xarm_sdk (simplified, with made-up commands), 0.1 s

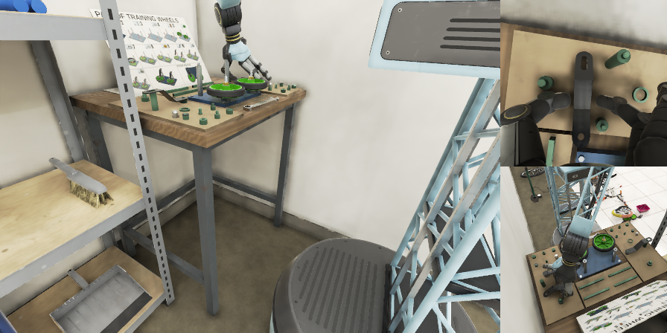R 725 -401 820, -1 -36 -93, -100 -4 3, 41, tips 0 -33 158, 30 124 157, 0 31 160, -30 125 157. Base. Camera 149 586 1012, 40 -78 -49, -88 -48 3
arm.set_servo_cartesian([725.2, -400.7, 819.8, 178.3, -21.2, -87.0])
arm.set_gripper_position(226)
arm.move_thumb(0.0, -33.2, 157.9)
arm.move_index(30.3, 124.4, 156.8)
arm.move_middle(0.0, 30.6, 160.4)
arm.move_ring(-30.3, 124.9, 156.5)
base.move(0.0, 0.0, 0.0)

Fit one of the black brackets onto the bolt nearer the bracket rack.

arm.set_servo_cartesian([725.1, -400.7, 819.9, 178.3, -21.2, -87.0])
arm.set_gripper_position(186)
arm.move_thumb(0.0, -28.2, 157.9)
arm.move_index(30.3, 124.5, 156.7)
arm.move_middle(0.0, 25.6, 160.4)
arm.move_ring(-30.3, 125.1, 157.3)
